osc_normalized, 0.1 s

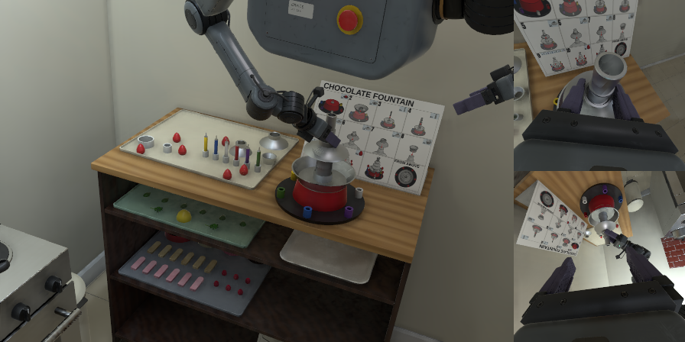R 376 -182 429, 7 76 -64, -100 9 0, 94. L 377 170 214, 75 -22 -62, -29 -96 0, 51. Base. Camera -896 -429 861, 73 48 -49, 58 -81 7

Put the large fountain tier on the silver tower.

[0.000, 0.000, 0.000, 0.000, 0.000, 0.000, -1.00, 0.001, -0.005, -0.018, 0.000, 0.000, 0.000, 0.14, 0.000, 0.000, 0.000]
